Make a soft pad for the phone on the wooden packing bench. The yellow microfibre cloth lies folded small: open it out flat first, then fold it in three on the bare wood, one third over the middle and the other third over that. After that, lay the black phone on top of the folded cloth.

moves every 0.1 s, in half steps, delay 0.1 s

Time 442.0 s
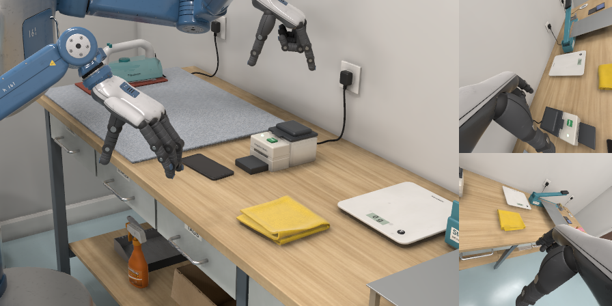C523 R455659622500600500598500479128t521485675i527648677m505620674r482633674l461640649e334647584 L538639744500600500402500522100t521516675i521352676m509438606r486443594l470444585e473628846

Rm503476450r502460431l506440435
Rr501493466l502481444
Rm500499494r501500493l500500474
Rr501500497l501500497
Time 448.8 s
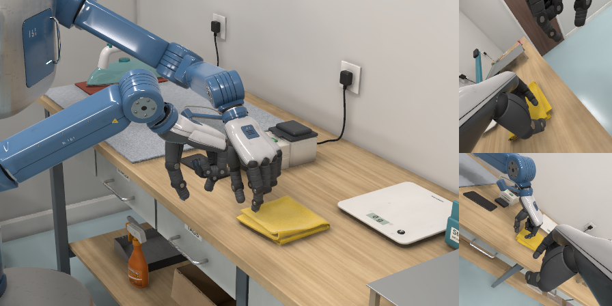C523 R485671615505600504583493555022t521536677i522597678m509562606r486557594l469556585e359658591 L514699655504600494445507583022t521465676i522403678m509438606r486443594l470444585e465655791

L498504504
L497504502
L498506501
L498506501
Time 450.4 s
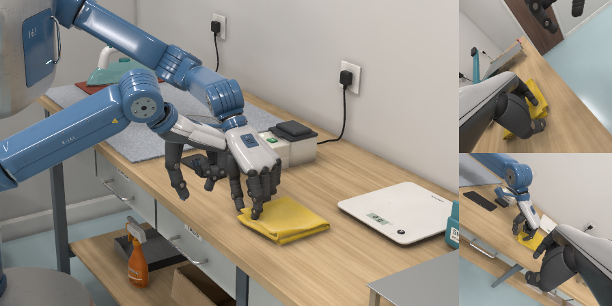C523 R485671615505600504583493555022t521536677i522597678m509562606r486557594l469556585e359658591 L514705655504600494445507583023t521465676i521403678m509438606r486443594l470444585e464657791

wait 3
L497498502
hold
L498496504
Lt500499500
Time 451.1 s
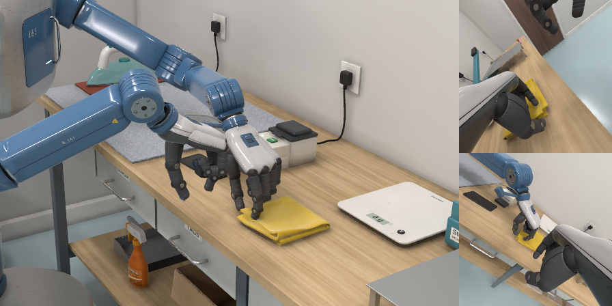C523 R485671615505600504583493555022t521536677i522597678m509562606r486557594l469556585e359658591 L514704655504600494445507583023t521465676i521403678m509438606r486443594l470444585e464657791

L499496503t500495500i500504500
hold
Lt500496500i500505500
Lt500496500i500505500
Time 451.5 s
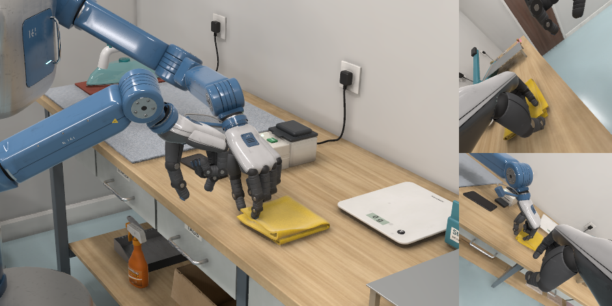C523 R485671615505600504583493555022t521536677i522597678m509562606r486557594l469556585e359658591 L514704655504600494445507583017t521460676i521405678m509438606r486443594l470444585e464657791

Li500505500
Lt500497500i500506500
Lt500497500i501506500
Lt500496500i501507499
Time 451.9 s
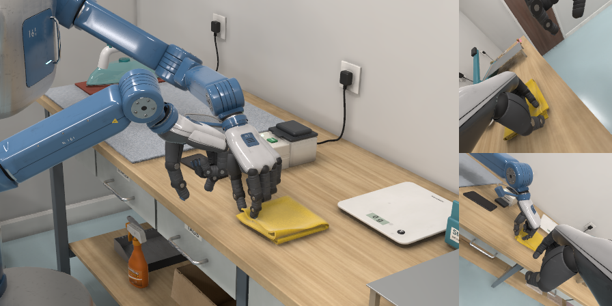C523 R485671615505600504583493555022t521536677i522597678m509562606r486557594l469556585e359658591 L514704655504600494445507583011t522456676i522410679m509438606r486443594l470444585e464657791

Lt500496500i501507499
Lt500496500i501506500
Lt500496500i500505500
Lt499496500i500506500
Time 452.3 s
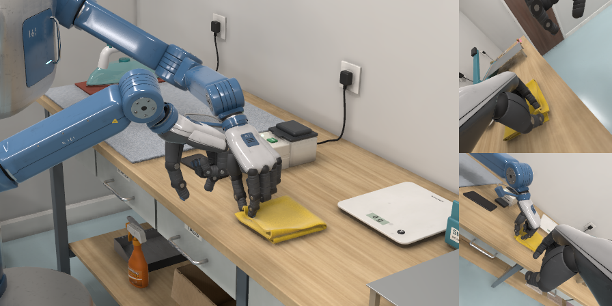C523 R485671615505600504583493555022t521536677i522597678m509562606r486557594l469556585e359658591 L514704655504600494445507583003t522452677i523417679m509438606r486443594l470444585e464657791

Lt500496500i501507500
Lt500495500i501507500
Lt500495500i501508499
Lt500495500i501509498
